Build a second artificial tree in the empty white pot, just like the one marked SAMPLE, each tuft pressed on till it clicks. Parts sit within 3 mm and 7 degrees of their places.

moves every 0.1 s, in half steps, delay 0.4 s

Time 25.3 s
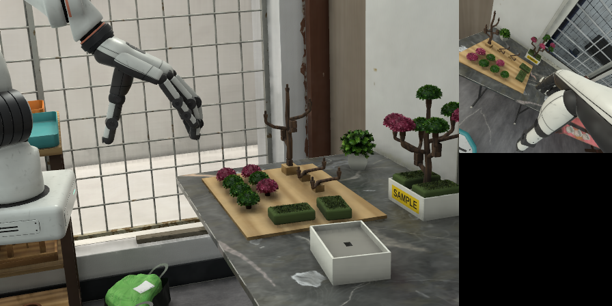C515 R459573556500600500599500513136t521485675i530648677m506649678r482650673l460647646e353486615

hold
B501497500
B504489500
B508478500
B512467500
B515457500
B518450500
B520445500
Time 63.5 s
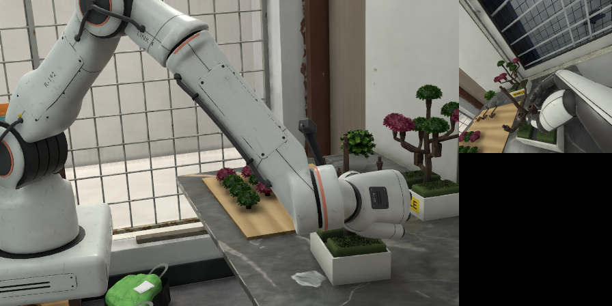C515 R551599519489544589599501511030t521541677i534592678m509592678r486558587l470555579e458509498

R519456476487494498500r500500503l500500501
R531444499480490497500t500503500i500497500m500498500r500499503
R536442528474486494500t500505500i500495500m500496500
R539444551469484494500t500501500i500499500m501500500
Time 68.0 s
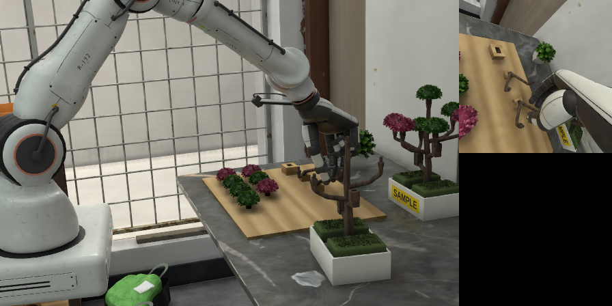C515 R556622623511597476568510573020t522546676i534587678m509587678r486557594l469555585e454504562

hold
Rt500504500i500495500m500494500
Rt500503500i500495500m500494500
Rt500503500i500495500m500494500
Rt500503501i500494500m500494500
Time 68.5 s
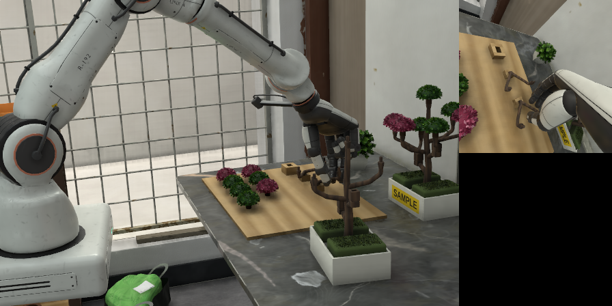C515 R556623623511597476568510573015t522548676i534584678m509585678r486557594l469555585e454504562

Rt500499500i500494499m500499499
Rt500505498i499498499m500497498r500500499l501501499
Rt501511496i498496498m499495497r500500496l501501496
Rt501516495i498494497m499493497
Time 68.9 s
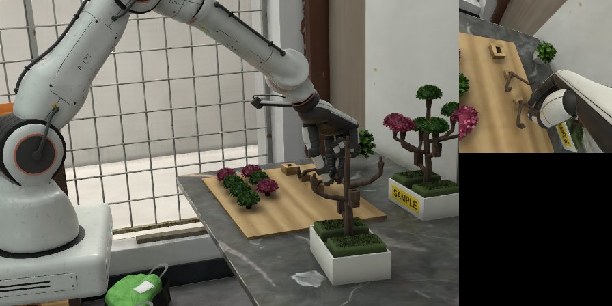C515 R556623623511597476568510573006t522551677i534579678m509578679r486557594l469555585e454504562

R500496496502500504500r500500496l501501496
R503496494507500508500r500500496l501501496
R505492493509500509500r500500496
R503486494507500508500i499493497r500501496l500501497
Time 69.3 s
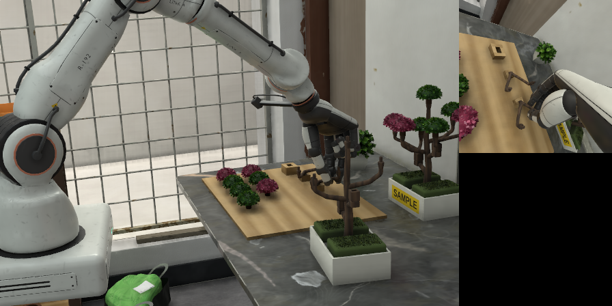C515 R556623623511597476568510573003t522552676i533577678m509576678r486557591l470556582e454504562

R503474496505500504500r500501496l500501497
R501466497
R498470496i498493498r499501496l500501497
R498484496
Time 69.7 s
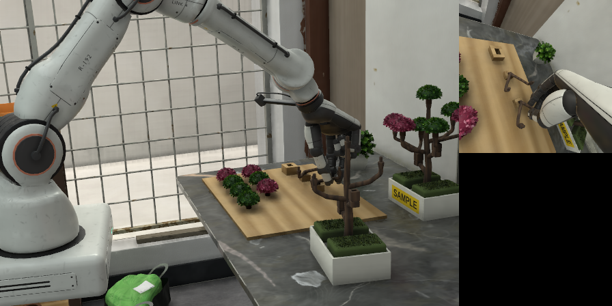C515 R556622622506598480567510573003t522553676i534577678m509576678r486557586l470557578e456504561

hold
Rr500502498l500501499
hold
hold
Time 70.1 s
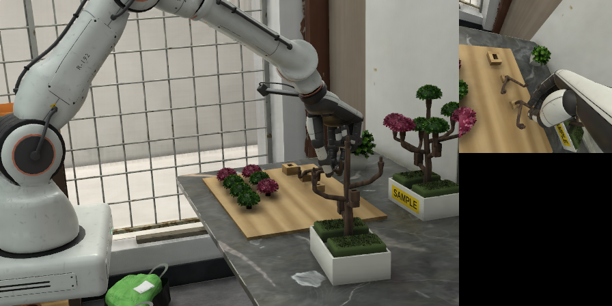C515 R557616622505598482567510574003t522553676i534577678m509576678r486558581l470559574e454503559

hold
R498498496
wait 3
R499488489501508502500
R500478479499518503500
R500472470498530501500
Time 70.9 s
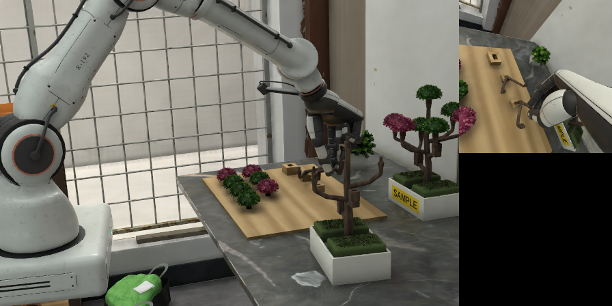C515 R557616622505598482567510574003t522553676i533577678m509576678r486560579l469560573e454503559

R500472466498538501500
R500468454496548502500
R501464447495556503500
R500462445495560503500
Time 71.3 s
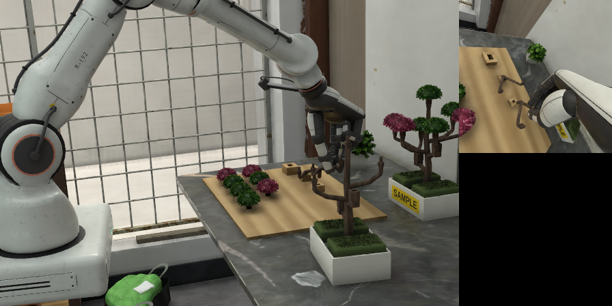C515 R556613618501598481576511564003t522553676i533577678m509576678r486560579l469560573e453501558

R499464444496560505500
R498464442496560505500
R497464440496560505500
R497464440496562505500
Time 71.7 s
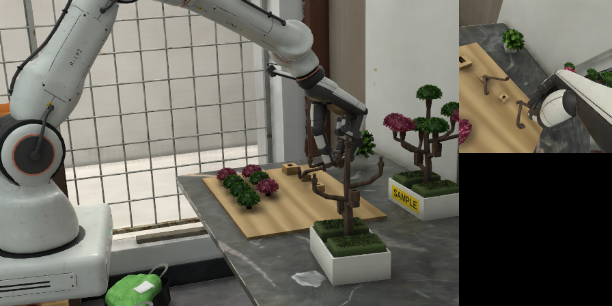C515 R556606608491598482595514529002t522553676i533577678m509576678r486560579l469560573e449498557

R497464440497560506500
R497462440498560508500
R496462438498560508500
R493464438499560507500
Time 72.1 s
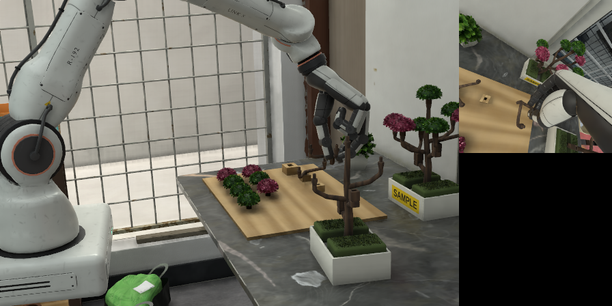C515 R555599595481597489597517484002t522553676i533577678m509576678r486560579l469560573e448497555

R488464436499560507500
R484466436498560505500
R480468438497560504500
R478470439497560504500
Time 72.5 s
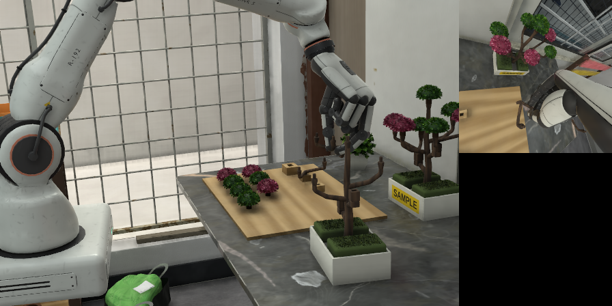C515 R554591583473596501579522442002t522553676i533577678m509576678r486560579l469560573e450498553

R475474441496560505500
R476482447493558504500
R478488451493560504500
R481492453493560504500
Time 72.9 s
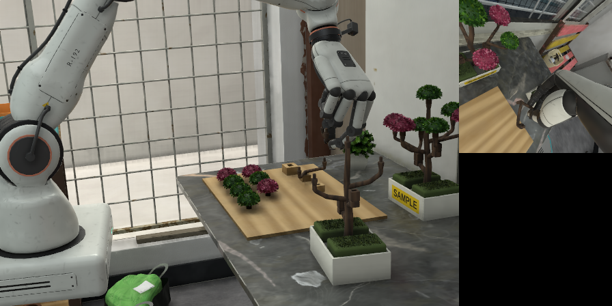C515 R550584570475596513544523413002t522553676i533577678m509576678r486560579l469560573e451498550

R483494457492560507500
R485498460493560508500
R487502459495560507500
R487506459495560507500
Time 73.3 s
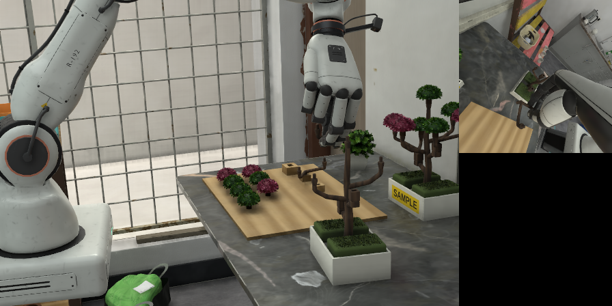C515 R546581560482596520501520402002t522553676i533577678m509576678r486560579l469560573e454499547

R487510459497558506500
R489518463497556506500
R487524468497548506500
R491534475498536505500
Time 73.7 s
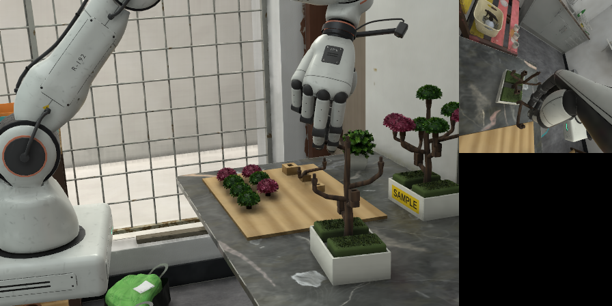C515 R543582552488597523457516411002t522553676i533577678m509576678r486560579l469560573e460503545

R495540482500524504500
R498534492501510502500
R498524496
R497510499
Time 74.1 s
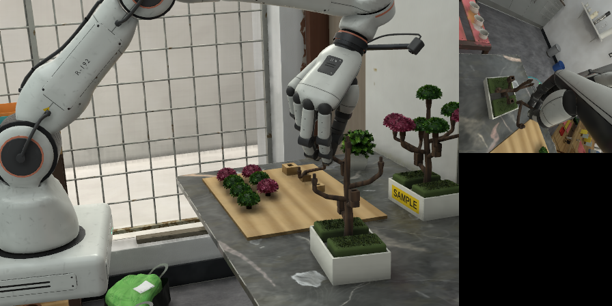C515 R542587545494597524427512432002t522553676i533577678m509576678r486560579l469560573e465506540

R497504499
hold
Rt500514495m500495498r499501500
hold
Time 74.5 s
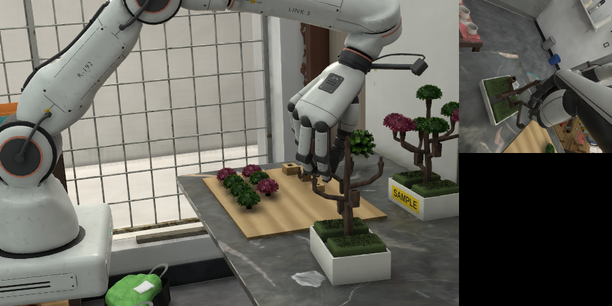C515 R542593544494597524424511436002t522553676i533577678m509576678r486560579l469560573e466508540

hold
R498500501501500502500
R501502502500500504500
R500506500
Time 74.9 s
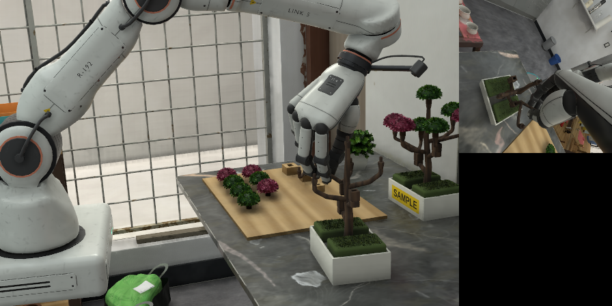C515 R541593544494597524424511436002t521553676i533577678m509577678r485561580l469560573e466507540

R497510499
R497510499
R499508498
R499504498
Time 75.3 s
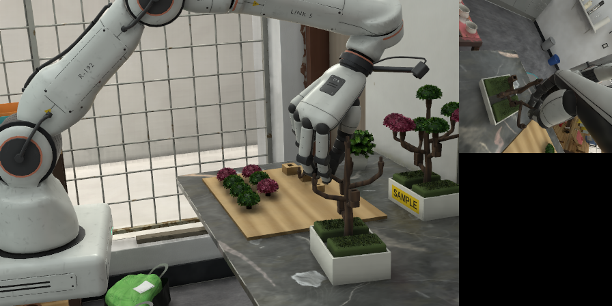C515 R542594544492597524424510436002t521553676i533577678m509577678r485561580l469560573e468509540

hold
hold
R498508501
R498516501
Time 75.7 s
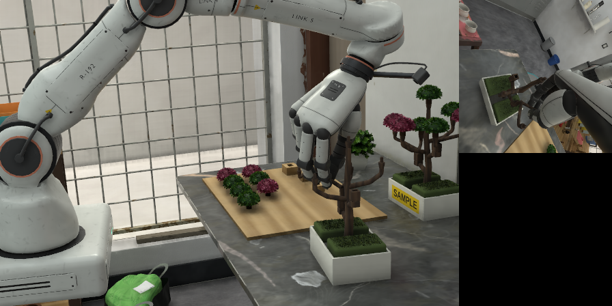C515 R542596544492597524424510436002t521553676i533577678m509577678r485561580l469560573e468509540

R497516499
R497508499
R497504499
Rt501510497i499495498
Rt500503499i500498499m500498499
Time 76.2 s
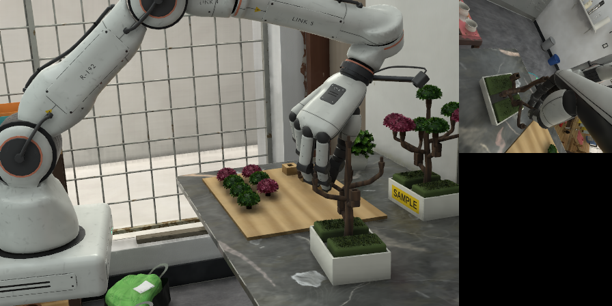C515 R542599545492597524424510436002t521553676i533577678m509577678r485561580l469560573e469510540

R499500498t500499500i500501500m500501500
Rt500499500i500501500m500502500
Rt500499500i500502500m500502500
Rt500498500i500503500m500502500
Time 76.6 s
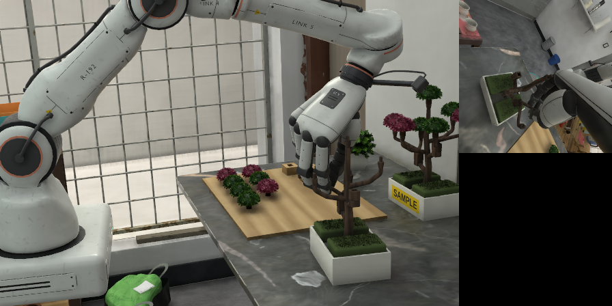C515 R541600545492597524424510436003t521553676i534577678m509577678r485561580l469560573e469510540

Rt500494500i500507500m500507500r500499502l500499502
R497498499t500494500i500507500m500508500r500498506l500500504
Rt500497500r500499505l500498505
Rr500498509l502497508
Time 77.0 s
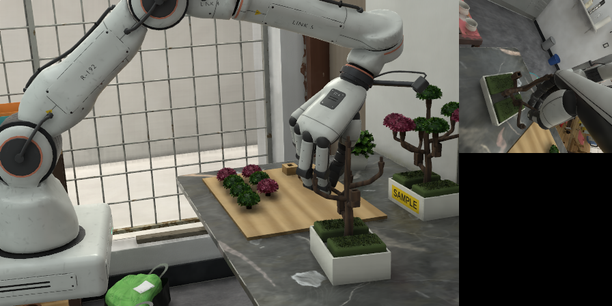C515 R542600544492597525424510436008t521550676i534580678m509579678r485561580l469560573e469510540

R497496499i500501500l502497505
R499480498r500499506l501498504
R499458498500498500500l500500502
R496436500502494499500r500500502l500500502
